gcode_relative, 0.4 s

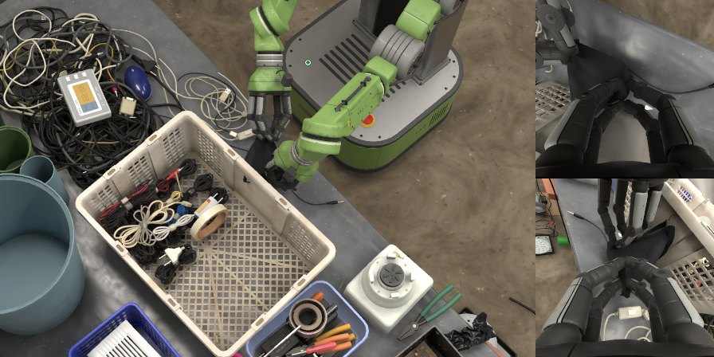R 550 155 70, 56 65 -52, 83 -37 42, 0, tips 18 -5 147, 18 5 148, -18 7 149, -18 -7 149. L 593 242 52, 17 -26 -95, -30 90 -30, 0, tips 18 8 148, 18 -7 148, -18 -5 149, -18 5 148. Camera 1145 805 1795, -28 -30 -91, -75 66 1

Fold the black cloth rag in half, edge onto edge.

T1 G91 G1 X0.7 Y0.9 Z-2.6
T2 G91 G1 X0.8 Y0.9 Z-2.9 A0.7 B-0.1 C0.1 S0.4
T2 M100 (thumb) 0.0 0.1 0.9
T2 M100 (index) 0.0 -1.9 0.9
T2 M100 (middle) 0.0 -1.1 1.0
